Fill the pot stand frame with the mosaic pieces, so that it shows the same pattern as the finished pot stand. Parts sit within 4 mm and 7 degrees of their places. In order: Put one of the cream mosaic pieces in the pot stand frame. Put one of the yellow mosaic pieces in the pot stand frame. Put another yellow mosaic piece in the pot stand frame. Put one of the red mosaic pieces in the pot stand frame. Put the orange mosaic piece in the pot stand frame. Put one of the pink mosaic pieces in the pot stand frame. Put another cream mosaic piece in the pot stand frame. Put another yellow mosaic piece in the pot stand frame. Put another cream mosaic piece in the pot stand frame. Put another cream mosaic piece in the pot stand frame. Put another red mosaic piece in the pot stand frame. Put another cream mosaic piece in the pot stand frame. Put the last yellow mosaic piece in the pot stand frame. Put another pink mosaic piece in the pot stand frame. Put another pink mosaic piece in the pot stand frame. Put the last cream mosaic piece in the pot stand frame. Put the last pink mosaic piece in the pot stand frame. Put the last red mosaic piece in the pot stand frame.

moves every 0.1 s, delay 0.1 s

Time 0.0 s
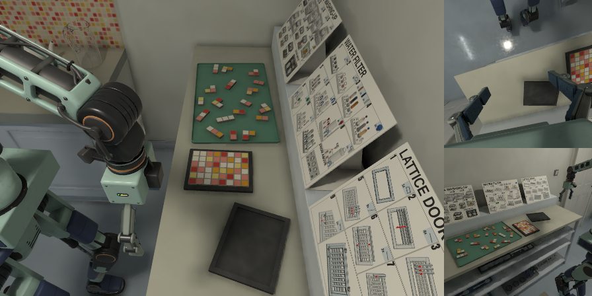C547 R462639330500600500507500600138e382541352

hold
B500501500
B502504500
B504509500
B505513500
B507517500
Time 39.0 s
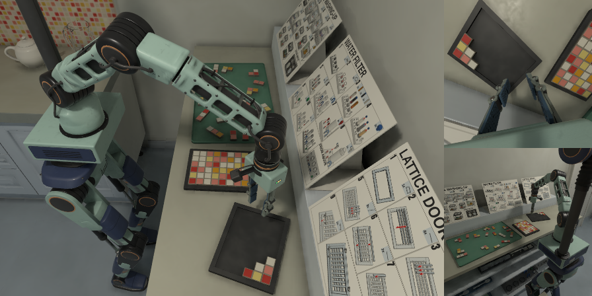C547 R529687372501600499442501581045e453575392

R504501547501517501500
R505500546501517500500
R506499546500517500497
R507498546500517500500
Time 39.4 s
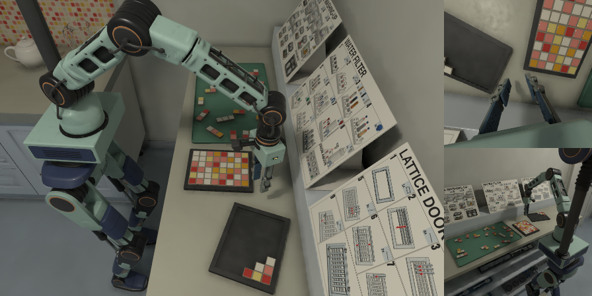C547 R531686393500600500465500594040e456572403

R508499548500518500500
R508500548500518500500
R507500548500517500497
R506501549501517500500
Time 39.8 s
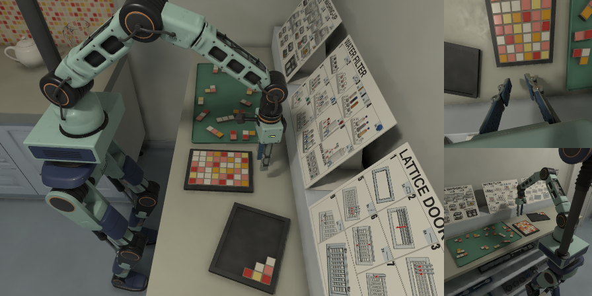C547 R535686413500600499491501600037e459571415

R504501549501517500500
R504500548500517500500
R505498547500517500500
R505499547500517500500
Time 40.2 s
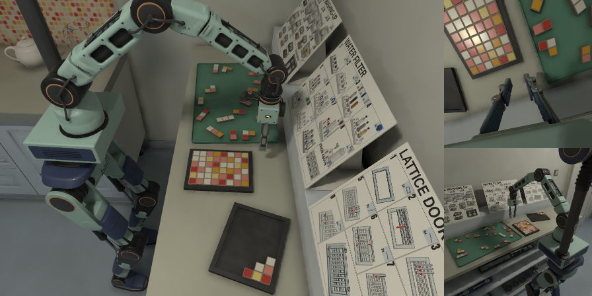C547 R537686434500600499517501599034e462571428

R504501546500517500503
R504502547500517500500
R505503547500517499500
R506502548500517499496
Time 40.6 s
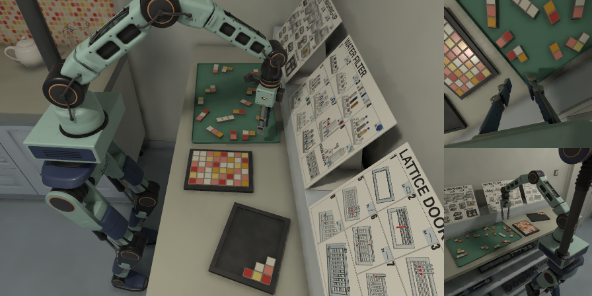C547 R539686455499600499542501591037e464575440

R506502549500517500500
R506503549501517500500
R504504547501517500500
R504505546500517499500
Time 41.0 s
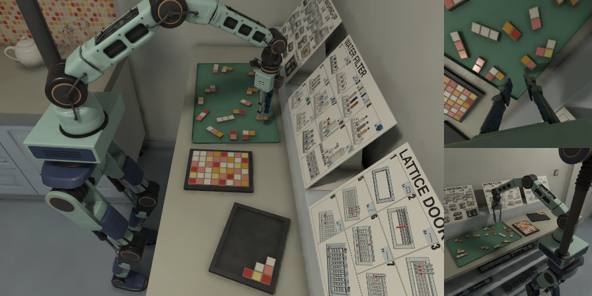C547 R542688479499600499566501575033e466584456

R506506545500517499500
R506507542500516500500
R506508536500515500500
R505509530501512499500
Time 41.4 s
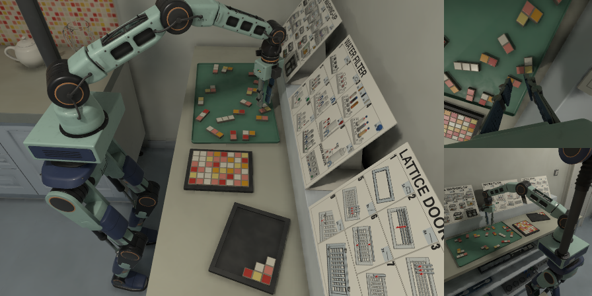C547 R545690497499600499583501556033e468596466

R503510524501509499500
R502509515500505500500
R502507508500502500500
R502504502
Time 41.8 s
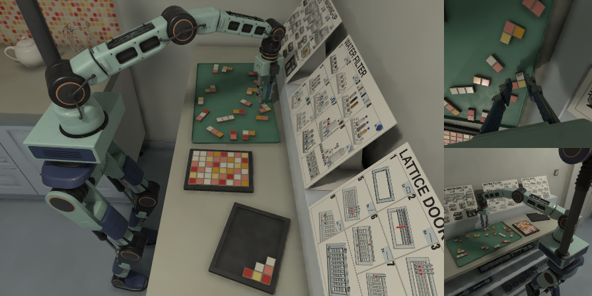C547 R546694506499600499589501546033e468603470

hold
hold
hold
R501503500
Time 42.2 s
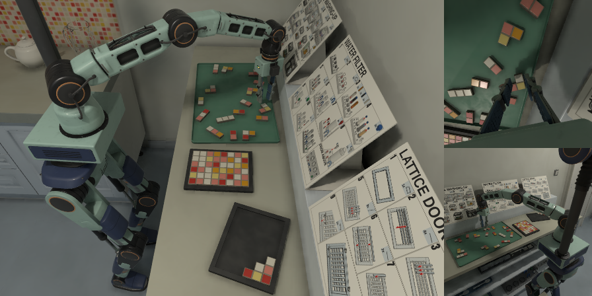C547 R546695507499600499589501546033e469605470

R501507499500501500500
R501509499
R500509499
R500509500
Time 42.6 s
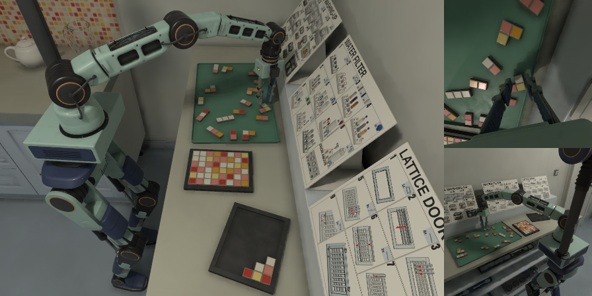C547 R546697506499600499589501545033e469607470

R500509501
R500507501
R500504500
hold
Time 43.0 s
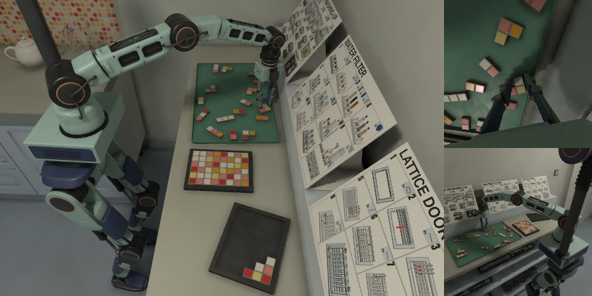C547 R546701507499600499589501545033e470608471

hold
hold
R500501500
R500503500500500500484
hold
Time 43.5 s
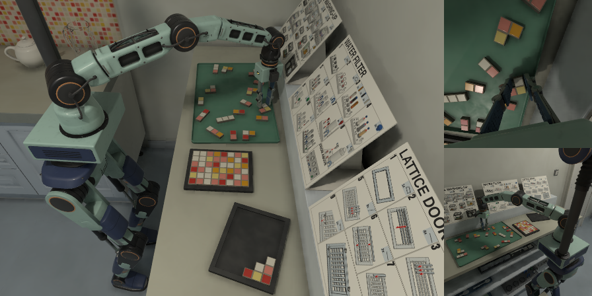C547 R546701506499600499589501545033e470608471

hold
hold
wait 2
R500499500500500500504
R501497500
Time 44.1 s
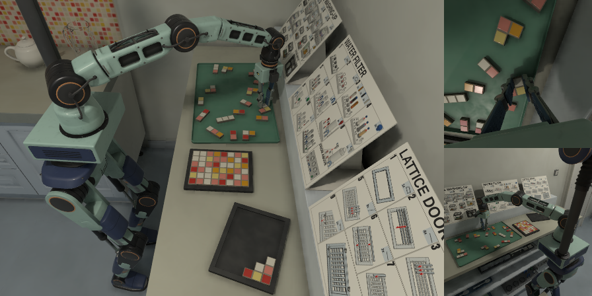C547 R546702506499600499589501545024e470609471

R501495500
R501495500
R501494500
R501492499
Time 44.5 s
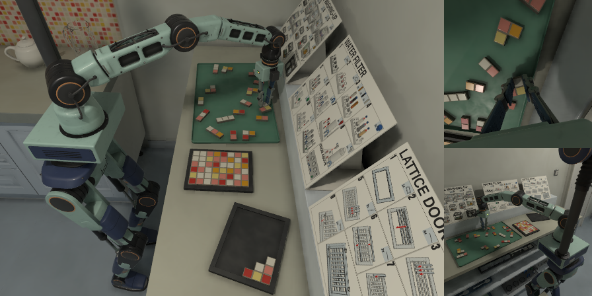C547 R547699506499600499589501545024e470608470

R500488493500497500500
R498486484500493500500
R496486473500489500500
R495487465500487500500
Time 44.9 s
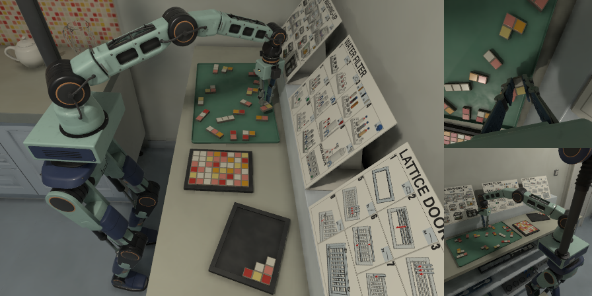C547 R546695502500600499586501551024e469603469

R495490460500485500500
R494493458500483501500e498472472
R495495457500482501500
R496495457500483501500
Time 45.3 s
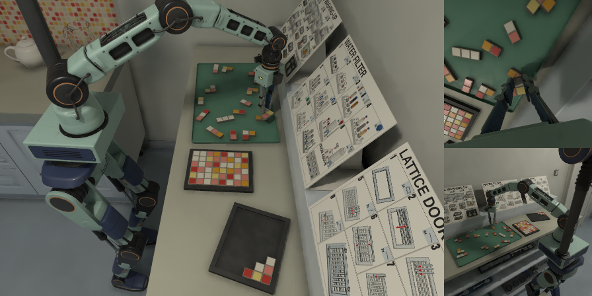C547 R544691484500600500571500570024e467588459

R495495456499483500500
R495495455499483500500
R496496456500483501500
R497497456500483501500
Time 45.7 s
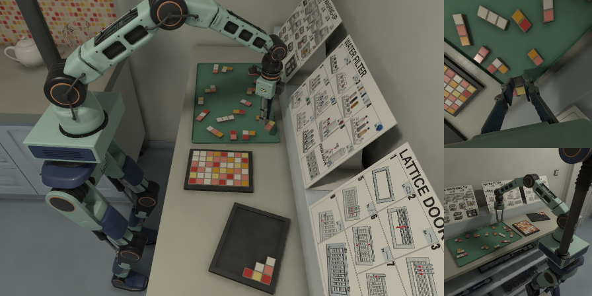C547 R542689465500600499550500586024e466580447

R496498457500483500500
R494499457500483500500
R494498455499483500500
R494498455499483501500
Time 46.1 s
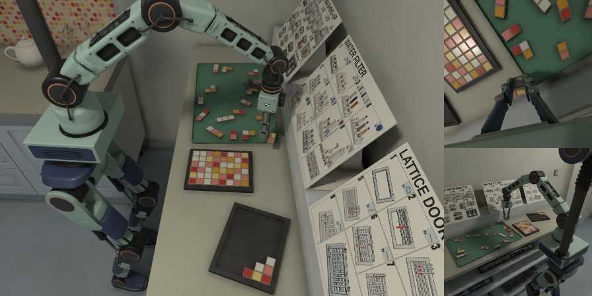C547 R539688443500600500523500597024e464574432

R496498457500483501500
R498499457500483500500
R498500456500483500500
R496500455500483500500
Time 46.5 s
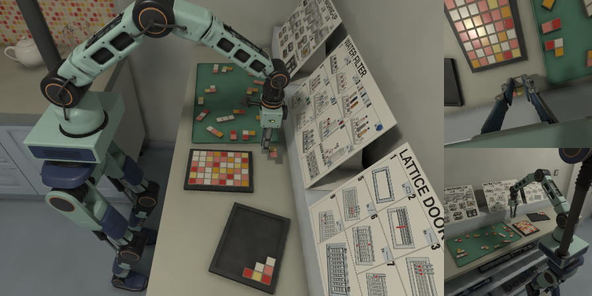C547 R538688424500600499497501600024e462573421

R495500456500483500500
R495500455500483500500
R496501457500483500500
R497501456499483500500
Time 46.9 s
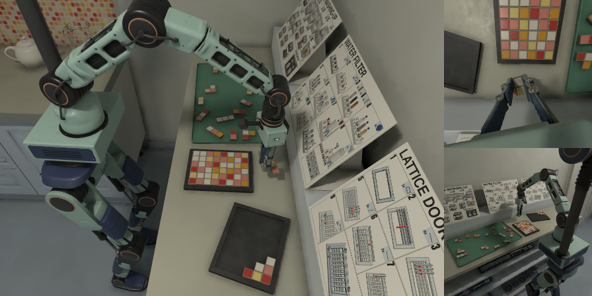C547 R536688407500600500475500597024e461573412

R496500456499483500500
R496500457500483500500
R496501456500483500500
R495502456500483500500
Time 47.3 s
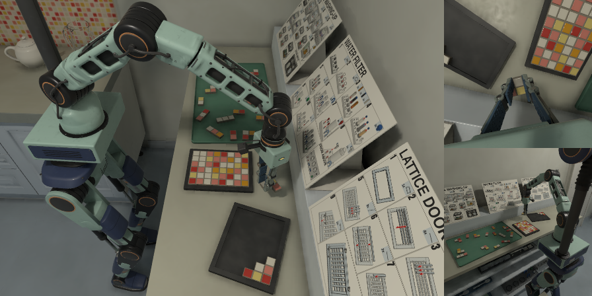C547 R534688386500600500447500585024e458576399

R495503456500483499500
R496503454500483499500
R496504454500483500500
R497504455499483500500
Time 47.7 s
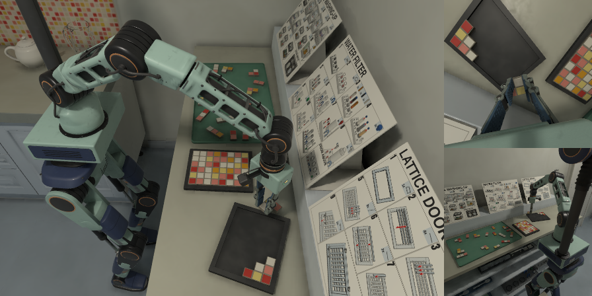C547 R532689368501600500430500571024e456579390

R496506456499482500500
R495506457499483500500
R495507458500484500500
R496507463500486499500
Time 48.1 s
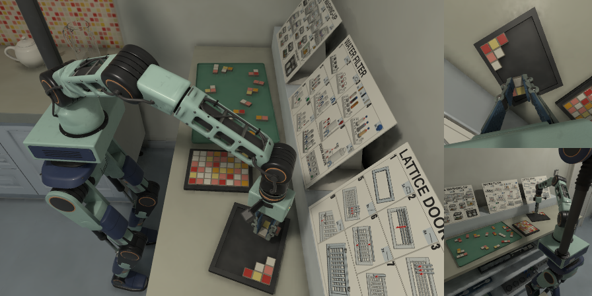C547 R530692349500600500414500550024e455587381

R497508470499489499500
R499508478499491500500
R500509486500494500500
R500509493
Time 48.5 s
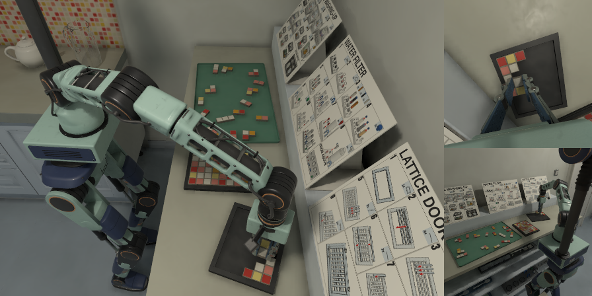C547 R529696337500600500406500535024e455597374

R500505498
R500501500499500500500
hold
hold
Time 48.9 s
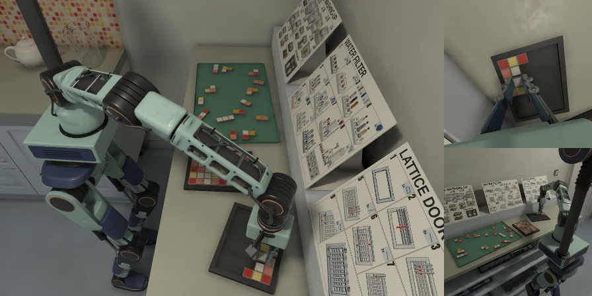C547 R529697336500600500406501535024e455598373

hold
R500501501
hold
R499502500
R499503500
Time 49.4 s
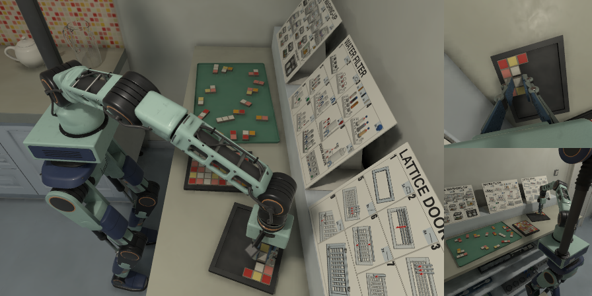C547 R529697336500600500406501535024e455598374

R500503500
hold
R500501500
hold
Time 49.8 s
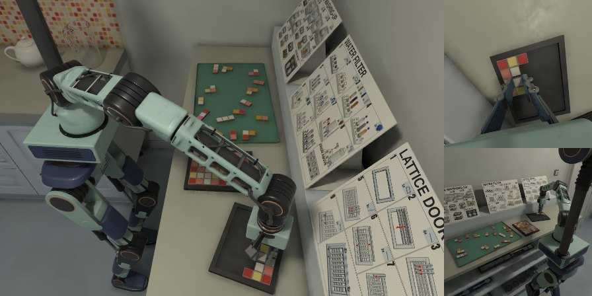C547 R529699336500600500406500535024e455598374

R499501500
hold
R500500499
R500500498
